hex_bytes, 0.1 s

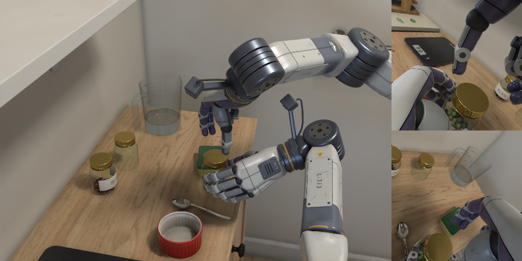R 40 471 729, -1 100 0, -39 0 92, 60, tips 14 9 125, 24 84 125, 6 84 126, -10 40 66, -21 39 60. L 45 549 721, -68 51 52, 61 1 79, 51, tips 15 -14 125, 20 -80 125, 4 -80 125, -13 -75 122, -28 -75 109. Camera 656, 0 53 85, 100 0 0

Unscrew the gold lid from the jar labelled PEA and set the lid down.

7FF7FE8068017F880A5F48008008008008008008008008008008008008008008008008008008008008009E5800800800800800800800800800800800800800800800
